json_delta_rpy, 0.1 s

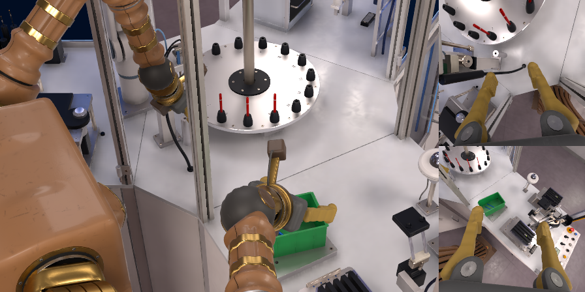R 420 -164 1324, 64 43 -64, 53 -85 -3, 100. L 450 361 1092, 33 30 -89, 36 -92 -17, 60. Camera -6 -807 2189, 30 65 -69, 89 -46 -4

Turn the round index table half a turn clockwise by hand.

{"left": {"position": {"x": -0.5, "y": 0.2, "z": 0.2}}}
